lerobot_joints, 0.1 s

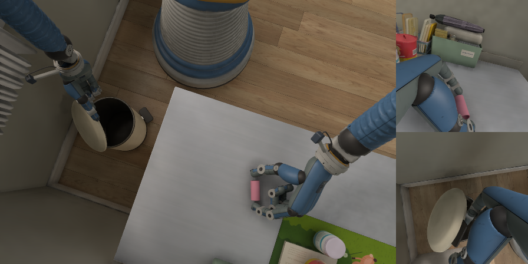R joints 107 6 4 103 -5 10 130, 650 -255 585, 56 52 -64, -36 -55 -75, 55, tips 26 19 198, 27 130 199, 11 70 119, -18 65 106. L joints 121 33 -7 99 -68 39 73, 738 406 788, 23 -67 -71, -95 -32 -1, 49, tips 27 -22 198, 27 -125 200, 10 -70 120, -19 -64 106. Torso joints 189. Camera 723 198 1659, -11 -3 -99, -32 95 1
{"right_j1.pos": 107.0, "right_j2.pos": 6.2, "right_j3.pos": 3.5, "right_j4.pos": 103.5, "right_j5.pos": -5.0, "right_j6.pos": 10.1, "right_j7.pos": 130.2, "right_grip.pos": 36, "right_thumb_x.pos": 26.4, "right_thumb_y.pos": 19.3, "right_thumb_z.pos": 198.1, "right_index_x.pos": 26.7, "right_index_y.pos": 129.9, "right_index_z.pos": 199.1, "right_middle_x.pos": 10.5, "right_middle_y.pos": 70.1, "right_middle_z.pos": 119.4, "right_ring_x.pos": -18.3, "right_ring_y.pos": 64.6, "right_ring_z.pos": 106.2, "left_j1.pos": 121.4, "left_j2.pos": 32.7, "left_j3.pos": -7.1, "left_j4.pos": 98.7, "left_j5.pos": -67.9, "left_j6.pos": 39.0, "left_j7.pos": 73.0, "left_grip.pos": 32, "left_thumb_x.pos": 26.9, "left_thumb_y.pos": -22.2, "left_thumb_z.pos": 198.2, "left_index_x.pos": 26.9, "left_index_y.pos": -124.7, "left_index_z.pos": 200.1, "left_middle_x.pos": 10.4, "left_middle_y.pos": -70.1, "left_middle_z.pos": 119.7, "left_ring_x.pos": -18.6, "left_ring_y.pos": -64.4, "left_ring_z.pos": 106.2, "t1.pos": 189.5}

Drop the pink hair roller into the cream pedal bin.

{"right_j1.pos": 107.0, "right_j2.pos": 6.2, "right_j3.pos": 3.5, "right_j4.pos": 103.4, "right_j5.pos": -5.1, "right_j6.pos": 10.2, "right_j7.pos": 130.1, "right_grip.pos": 36, "right_thumb_x.pos": 26.4, "right_thumb_y.pos": 19.5, "right_thumb_z.pos": 198.1, "right_index_x.pos": 26.9, "right_index_y.pos": 129.8, "right_index_z.pos": 199.1, "right_middle_x.pos": 10.5, "right_middle_y.pos": 70.0, "right_middle_z.pos": 118.8, "right_ring_x.pos": -18.3, "right_ring_y.pos": 64.5, "right_ring_z.pos": 105.6, "left_j1.pos": 121.2, "left_j2.pos": 32.7, "left_j3.pos": -7.0, "left_j4.pos": 98.6, "left_j5.pos": -67.8, "left_j6.pos": 39.0, "left_j7.pos": 72.8, "left_grip.pos": 28, "left_thumb_x.pos": 25.9, "left_thumb_y.pos": -26.3, "left_thumb_z.pos": 198.2, "left_index_x.pos": 25.9, "left_index_y.pos": -119.1, "left_index_z.pos": 200.1, "left_middle_x.pos": 10.3, "left_middle_y.pos": -70.4, "left_middle_z.pos": 119.9, "left_ring_x.pos": -18.6, "left_ring_y.pos": -64.3, "left_ring_z.pos": 107.2, "t1.pos": 189.4}
